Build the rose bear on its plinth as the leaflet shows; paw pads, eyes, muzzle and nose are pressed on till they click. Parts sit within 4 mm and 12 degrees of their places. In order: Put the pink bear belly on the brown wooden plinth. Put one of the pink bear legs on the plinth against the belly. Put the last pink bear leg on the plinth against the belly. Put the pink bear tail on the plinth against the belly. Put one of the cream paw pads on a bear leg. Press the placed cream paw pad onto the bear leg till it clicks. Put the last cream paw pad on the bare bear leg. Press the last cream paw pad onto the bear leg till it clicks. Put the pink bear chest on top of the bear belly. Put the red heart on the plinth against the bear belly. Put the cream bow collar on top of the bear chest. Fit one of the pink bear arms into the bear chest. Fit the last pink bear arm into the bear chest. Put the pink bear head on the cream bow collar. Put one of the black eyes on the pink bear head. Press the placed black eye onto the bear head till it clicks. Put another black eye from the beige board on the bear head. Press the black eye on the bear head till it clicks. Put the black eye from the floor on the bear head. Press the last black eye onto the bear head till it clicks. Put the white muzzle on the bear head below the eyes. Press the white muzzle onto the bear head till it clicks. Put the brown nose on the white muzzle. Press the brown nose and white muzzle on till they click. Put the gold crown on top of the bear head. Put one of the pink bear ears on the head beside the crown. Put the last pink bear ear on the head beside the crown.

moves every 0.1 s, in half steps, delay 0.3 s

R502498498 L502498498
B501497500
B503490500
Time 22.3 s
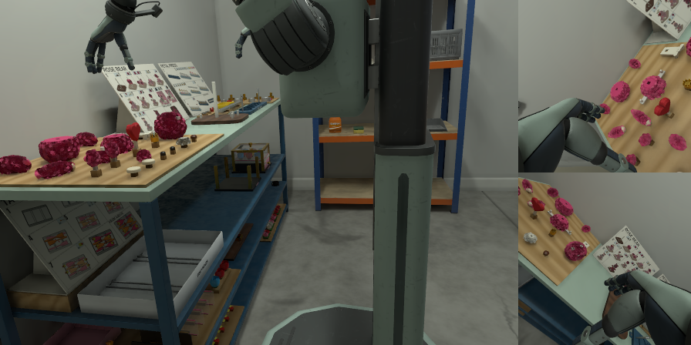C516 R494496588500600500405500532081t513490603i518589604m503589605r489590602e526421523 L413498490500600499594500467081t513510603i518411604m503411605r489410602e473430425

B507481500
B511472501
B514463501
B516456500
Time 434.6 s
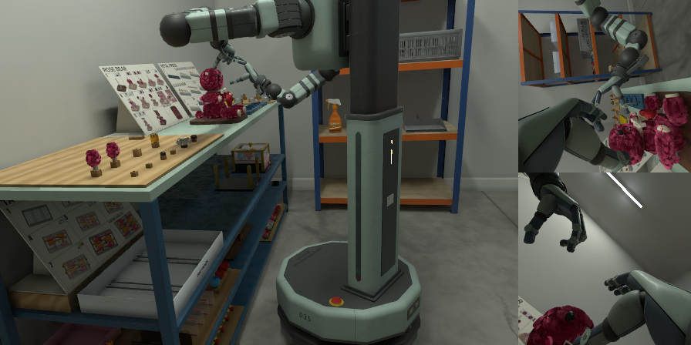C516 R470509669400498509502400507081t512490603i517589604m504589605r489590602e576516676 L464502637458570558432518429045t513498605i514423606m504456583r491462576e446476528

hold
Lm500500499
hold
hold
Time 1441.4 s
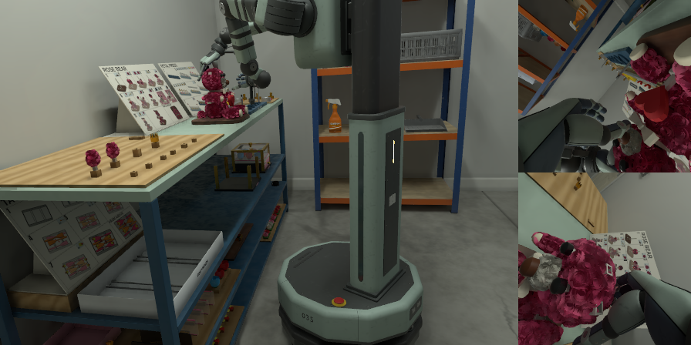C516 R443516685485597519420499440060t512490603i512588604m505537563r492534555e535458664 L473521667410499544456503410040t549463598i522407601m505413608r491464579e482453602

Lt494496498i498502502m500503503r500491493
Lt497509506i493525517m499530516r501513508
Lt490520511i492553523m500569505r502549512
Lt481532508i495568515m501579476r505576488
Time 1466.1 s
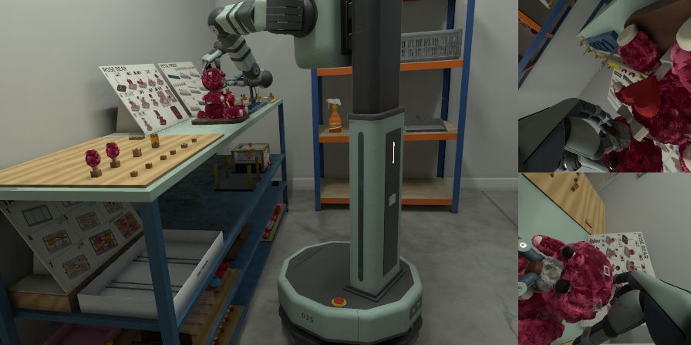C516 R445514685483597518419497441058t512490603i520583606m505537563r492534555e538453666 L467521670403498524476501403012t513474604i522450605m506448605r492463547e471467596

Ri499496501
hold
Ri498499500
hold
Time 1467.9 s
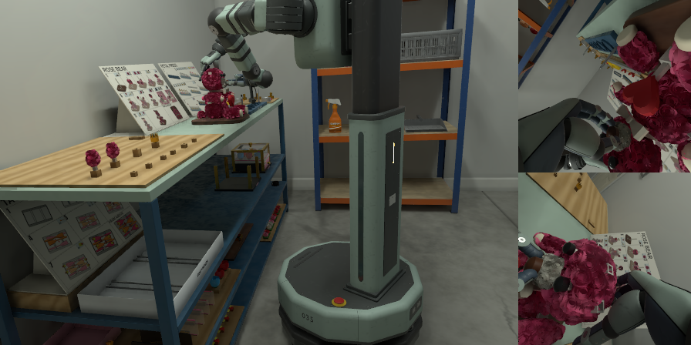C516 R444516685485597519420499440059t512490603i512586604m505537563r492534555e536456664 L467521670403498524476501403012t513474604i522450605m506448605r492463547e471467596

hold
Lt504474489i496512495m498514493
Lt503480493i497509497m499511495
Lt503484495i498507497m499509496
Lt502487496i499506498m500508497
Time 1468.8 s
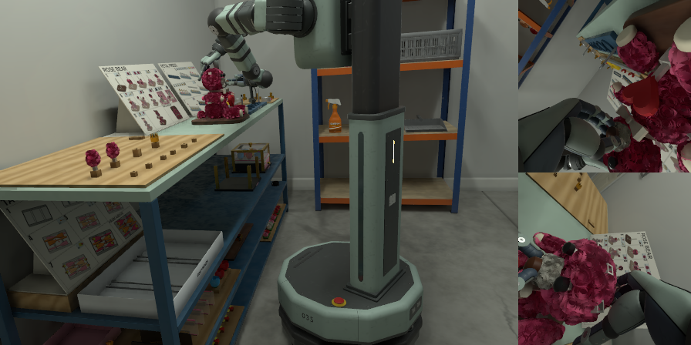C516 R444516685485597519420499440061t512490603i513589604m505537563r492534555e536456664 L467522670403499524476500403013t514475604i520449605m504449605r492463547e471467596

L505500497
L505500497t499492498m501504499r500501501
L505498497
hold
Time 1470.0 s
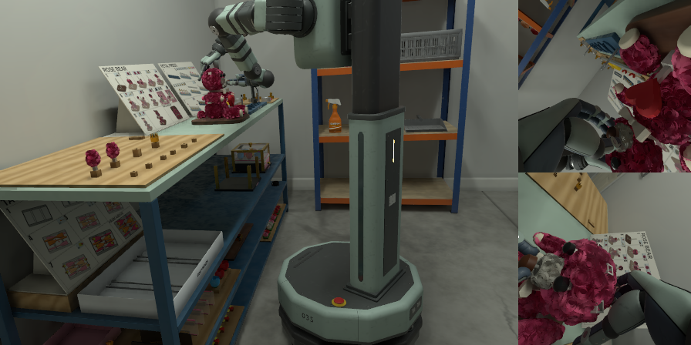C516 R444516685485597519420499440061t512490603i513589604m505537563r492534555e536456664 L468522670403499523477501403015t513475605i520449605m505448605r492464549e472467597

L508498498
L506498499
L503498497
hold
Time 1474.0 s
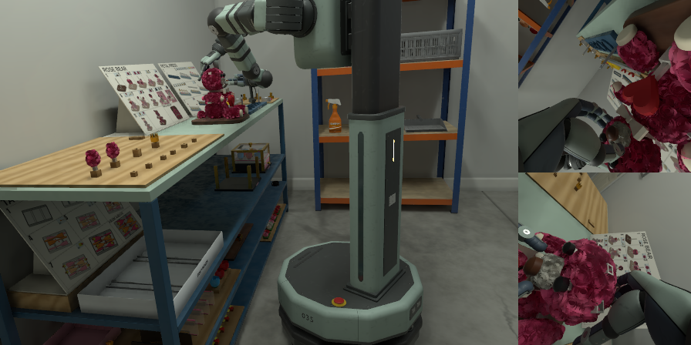C516 R444516685485597519420499440061t512490603i513589604m505537563r492534555e536456664 L467521670403499523477501403038t512486605i520435605m505435605r492466552e471467596

L505500497
L510498498
L515498495500506500500
L519498492502512500500
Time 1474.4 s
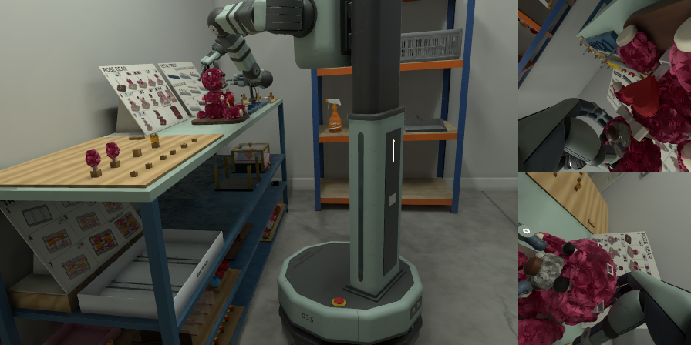C516 R444516685485597519420499440061t512490603i513589604m505537563r492534555e536456664 L467522670403499524476501403039t512487605i520435605m506435605r492466555e471467596

L518496490502518500500
L516494488502522498500
L512496489502522498500
L510498492502518500500
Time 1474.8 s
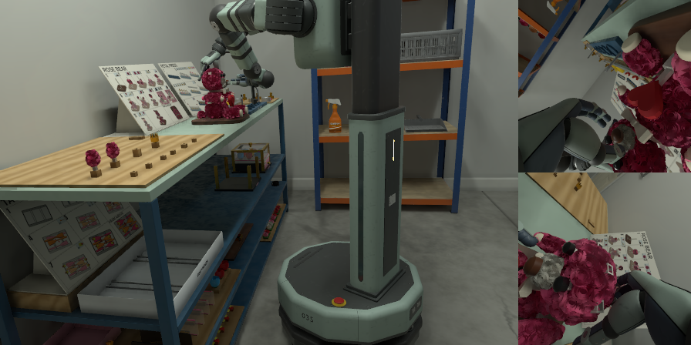C516 R444516685485597519420499440061t512490603i513589604m505537563r492534555e536456664 L470522669405499530470501405039t512487605i520435605m506435605r492466555e473464597

L507498494502510500500
hold
hold
L500500498500500500500
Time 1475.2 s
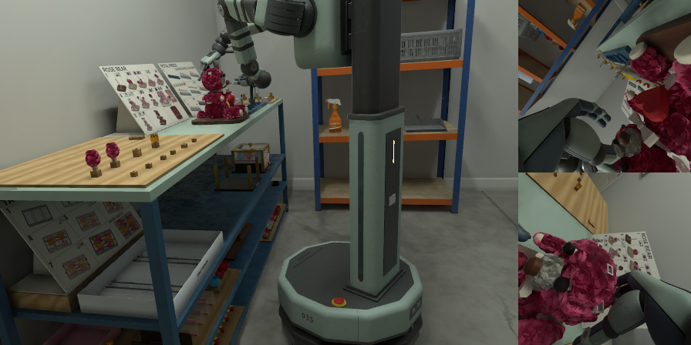C516 R444516685485597519420499440061t512490603i513589604m505537563r492534555e536456664 L473521668410499544456503410039t512487605i520435605m506435605r492466555e481454601

Lt501499500
L502498498t513494500i501491500m500496501r500500501
Lt535476494i502471496m500483502r500501513
Lt544458480i502456486m499462498r497479540
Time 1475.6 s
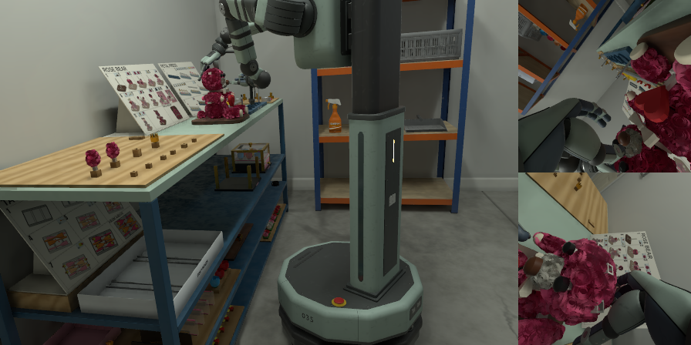C516 R444516685485597519420499440061t512490603i513589604m505537563r492534555e536456664 L473521668410499544456503410039t512487605i520435605m506435605r492466555e482453602

Lt532445467i502458480m498449487r494436540
Lt505446462i501474484m498457483r494417517
Lt489463473r496429488
Lt492484487i500494494m499490491r500472487
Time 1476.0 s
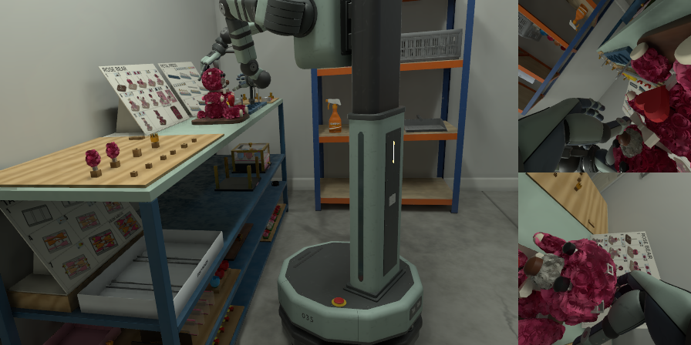C516 R444516685485597519420499440061t512490603i513589604m505537563r492534555e536456664 L473521668410499544456503410042t552460596i522401599m505409607r491462583e482453602

Lt496497499i497506505m500501500r500494495
Lt498512508i492530519m499536515r501519511
Lt489524511i492559523m500575503r503560508
Lt479534507i495567513m502580472r506579479
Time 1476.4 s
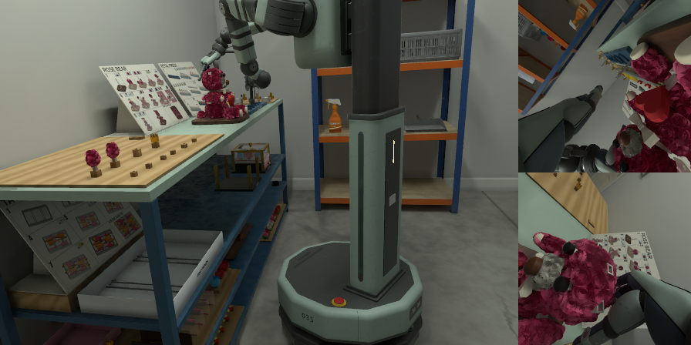C516 R444516685485597519420499440061t512490603i513589604m505537563r492534555e536456664 L473521668410499544456503410024t551416563i522382585m504376590r486384588e482453602

Lt472537496i499550502m502551460r505561457
Lt479526494m502518468
hold
Lt495505498i501504499m500501496
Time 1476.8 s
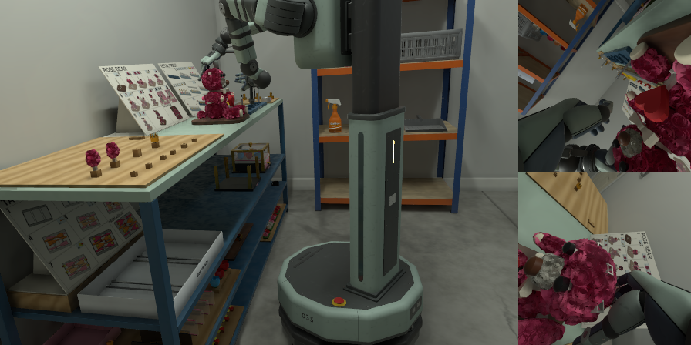C516 R444516685485597519420499440061t512490603i513589604m505537563r492534555e536456664 L473521668410499544456503410000t536441574i513443608m504456584r490455587e482453602

Li500502499m500500498
L498498500t499501499i500502499r500500499
L492498502t499501499
L490498500i500499500
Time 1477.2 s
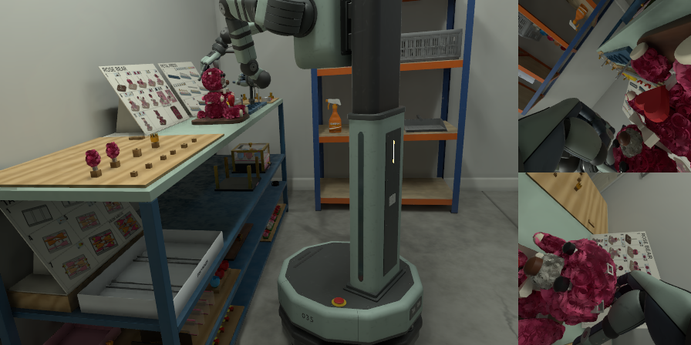C516 R444516685485597519420499440061t512490603i513589604m505537563r492534555e536456664 L473521668410499544456503410000t520461569i514458605m505463563r492466556e482453602

L490498500t499500500i500499501
L492498500t499500500
L494498499
hold
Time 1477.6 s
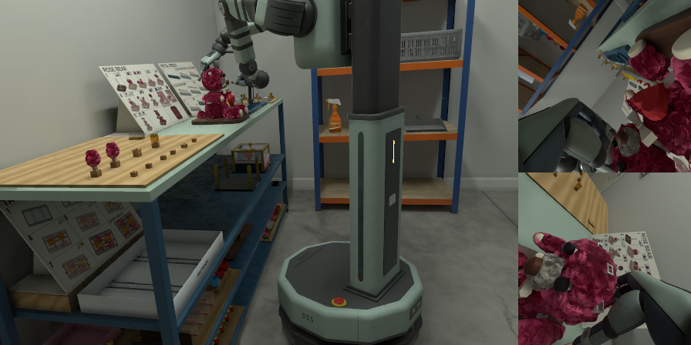C516 R444516685485597519420499440061t512490603i513589604m505537563r492534555e536456664 L471521668410499544456503410000t519463568i515461604m505463562r492466555e481453601

hold
hold
R507498496
R509498496 L500500500
R509498496
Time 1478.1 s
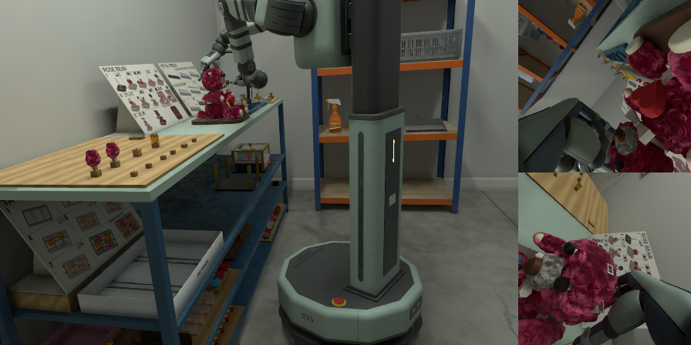C516 R444516685485597519420499440061t512490603i513589604m505537563r492534555e536456664 L470521669410499544456503410000t518463568i515460605m505463562r492466555e481453601

R509498496 L498498498
R509498494 L498498498
R509500494i501500500 L496498499
R511500495 L496498499i500501500
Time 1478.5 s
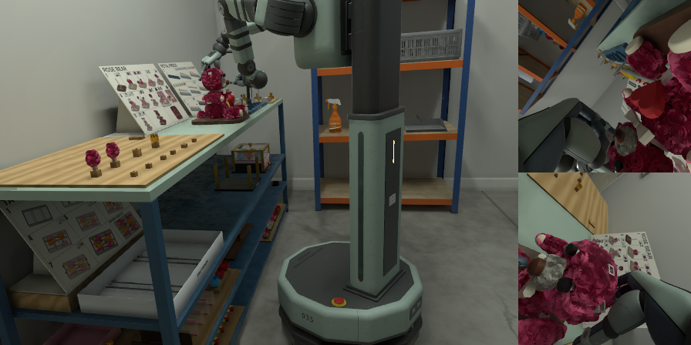C516 R445516685485597519420499440061t512490603i512589604m505537563r492534555e537455665 L470521669410499544456503410000t518463568i515460605m505463562r492466555e481453601

R513500495m500500499 L494498499
Ri503498501 L490498500i500501500
R513502493 L488496501i499499500
R515502493i505497502 L486496501i499498501
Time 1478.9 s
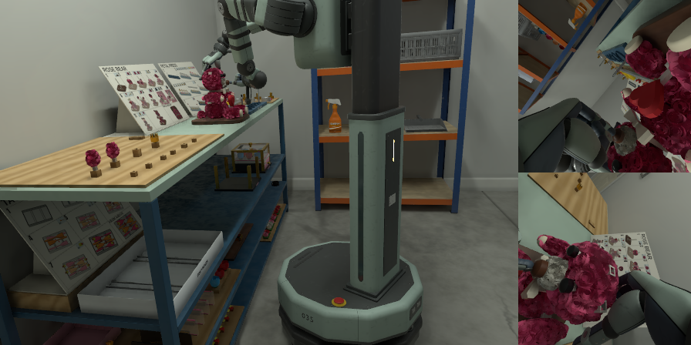C516 R446516684484597519420499440061t512490603i511590603m505537563r492534555e538453666 L469521669410500544456503410000t518463568i515460604m505463562r492466555e481453601

R515504493 L482498502
R514506491i507495503m499500500 L480498500
R514506491 L478496501i499497501
R514508491i508493504 L474496502
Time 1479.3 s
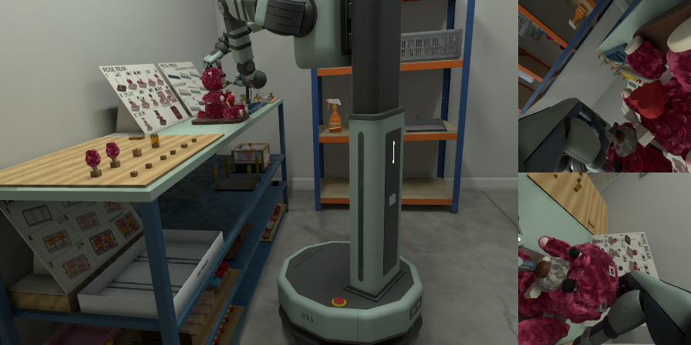C516 R447515684484597519419498441062t512490603i509591602m505537562r492534555e539451667 L469521669411500545455503411000t518463568i515462604m505463562r492466555e481453601

R514510491i509492504 L472496502
R516510488i509490505 L470496503
R518510488i510489505 L466496505
Ri510487506 Li499496501
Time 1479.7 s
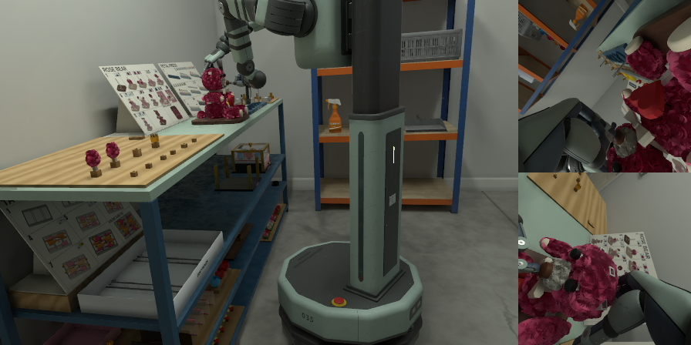C516 R448514684484597519419498442063t512490603i509593601m505537562r492534555e540449667 L469521669411500545455503411000t518463568i515462604m505463562r492466555e481453601

Ri511486506
Ri511484506m501499501
Ri512484506
Ri512483506 Li499495502
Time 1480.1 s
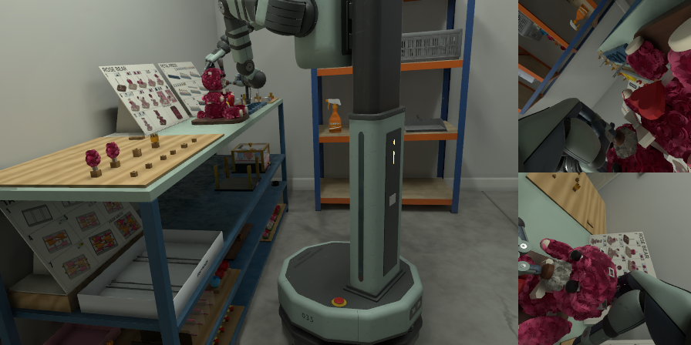C516 R449514684484597519418498443064t512490603i509595601m505537562r492534555e541448667 L469521670411501546454503411000t518463568i515463604m505463562r492466555e481453601

R508516490i512482506 L469496501i499494502
R504516491i512481506 L475496499
R500516492i512481506 L479496498
R500516492i511481506 L483496498i499495502
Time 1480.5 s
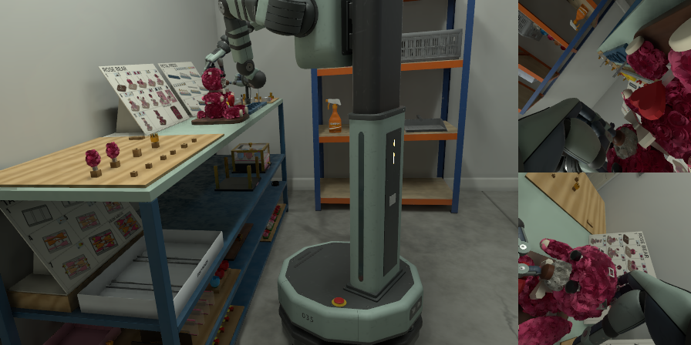C516 R449514684484597519418498443062t512490603i510593602m506536563r492534555e541448667 L469521670411501546454503411000t518463568i515462603m505463562r492466555e481453601

R501514494m500501500 L487496497i499497501
R501514494 L493496497
R501518496i507484504 L496496499
R502518498i504488503 L500496498i500501499
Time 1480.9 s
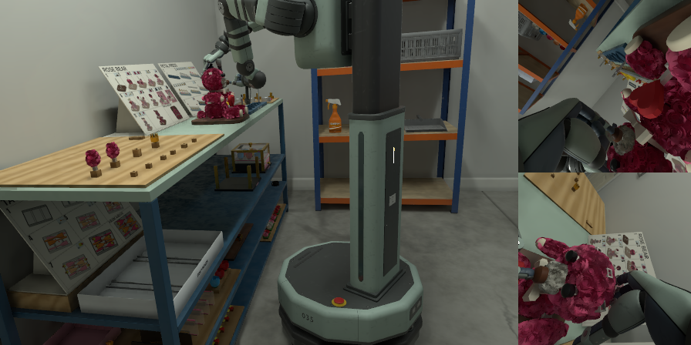C516 R447514684483597519419497442061t512490603i516589604m506536563r492534555e540450667 L469521669411500545455503411000t518463568i514456606m505463562r492466555e481453601

R502518498i503490502 L503498497i500501499
R502518498i502493501 L505498497i500501499
R500516498i501497501 L510500498500492500500
R500510498i501501500 L514498499498484500500
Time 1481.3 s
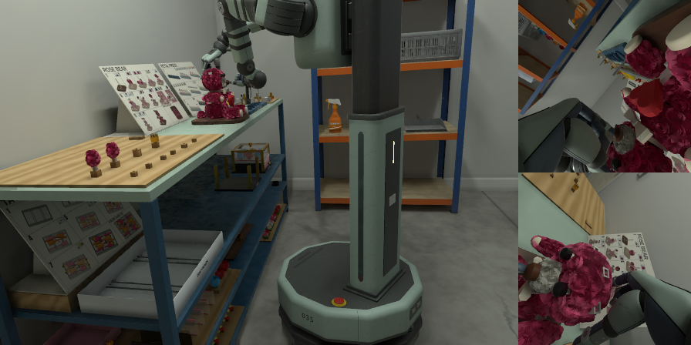C516 R445514684483597518419497441057t512490603i519581607m506537563r492534555e538453666 L469521669410499544456503410000t518463568i514459605m505463562r492466555e481453601

R501506496i500505499 L516498499498480502500i500499500
R501502496i499507498 L514498497498480502500
Ri499507498 L510498498i500499500
Ri498507498 L503498497i500499500
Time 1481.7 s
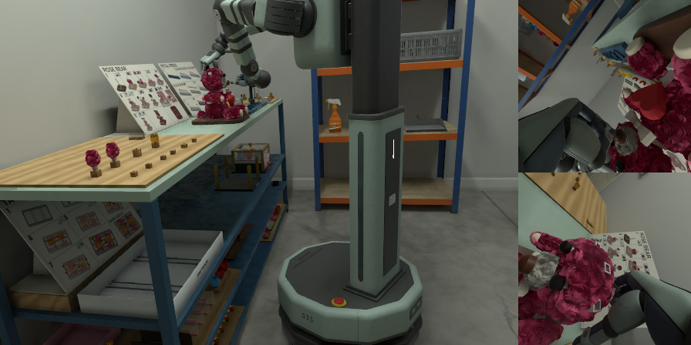C516 R444516685484597518420498440055t512490603i519578607m506537563r492534555e536456664 L471521669407499537463502407000t518463568i515461604m505463562r492466555e477457599

Ri498508497 L502498498500500500500i500499500
Ri496506498 Li499497501
R502498498
hold
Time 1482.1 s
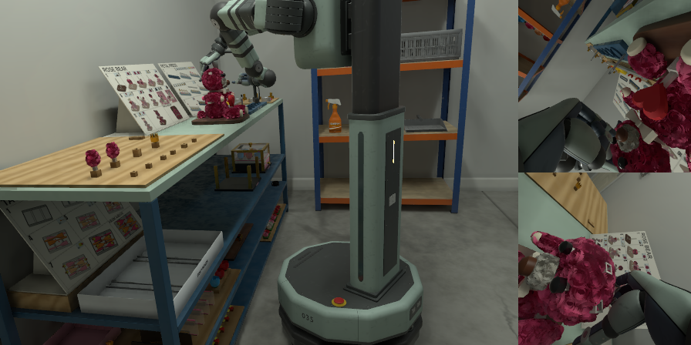C516 R443516685485597519420499440059t512490603i517585606m506537563r492534555e535457664 L472521668405499530470501405000t518463568i515462604m505463562r492466555e474462598

Li500499500
Li500499500
hold
R505500497 Li500499501
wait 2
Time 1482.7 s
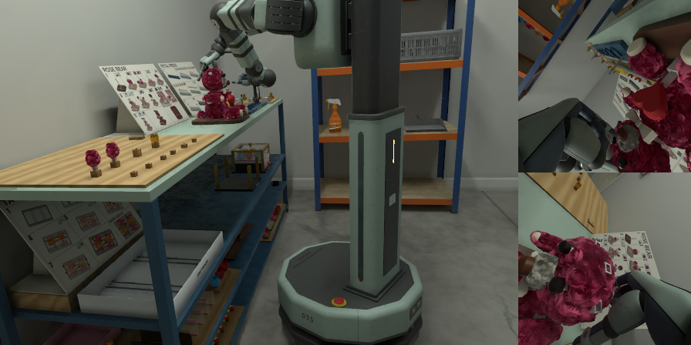C516 R443516685485597519420499440061t512490603i513588604m506537563r492534555e535458663 L472521668405499530470501405000t518463568i515462604m505463562r492466555e473462598

Li500498501
hold
hold
Lt500500502i499498501m500500501
Lt499501515i499486503m500500510
